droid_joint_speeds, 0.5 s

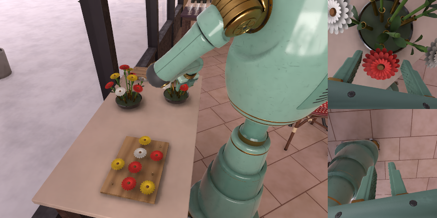R joints 37 68 -75 124 78 -86 77, 274 -298 1004, 0 0 -100, 14 -99 0, 22. L joints 34 32 -75 99 41 -80 94, 412 126 942, 43 -6 -90, -1 -100 6, 69. Torso joints 547. Base. Camera -379 645 1551, 69 -34 -63, -45 -89 0

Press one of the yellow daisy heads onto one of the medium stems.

[0.00, 0.00, 0.00, 0.00, 0.00, 0.00, 0.00, 0.80, -0.06, 0.29, 0.04, 0.38, 0.15, -0.14, 0.06, 0.37, 0.000, 0.000, 0.000, 0.000]
